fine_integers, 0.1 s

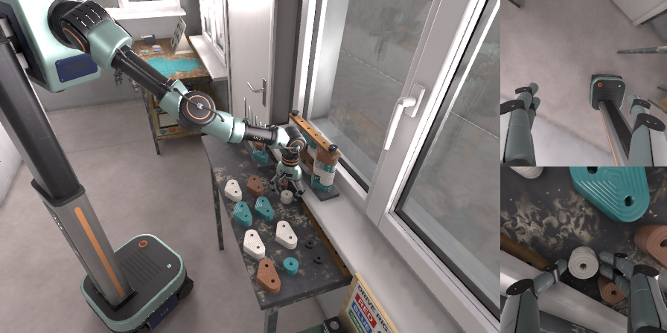R 397 -657 30, 0 0 -100, -8 100 0, 48, tips 0 -33 145, 12 32 147, -12 32 146. L 424 326 176, 0 0 -100, 0 -100 0, 126, tips 0 75 145, 12 -74 147, -12 -74 147. Base. Camera -295 -1039 782, 61 49 -62, 62 -78 0
39677,-65738,3015,-1215,31383,51,4803,0,-3327,14534,1152,3203,14683,-1152,3168,14631,42409,32596,17627,-31414,0,3,12610,0,7514,14544,1151,-7408,14653,-1152,-7408,14653,0,0,0

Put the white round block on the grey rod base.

39668,-65739,3012,-1210,31386,54,3891,0,-2827,14534,1152,2703,14683,-1151,2760,14628,42421,32576,17634,-31416,0,8,12610,0,7515,14544,1152,-7410,14652,-1151,-7410,14652,4,9,2
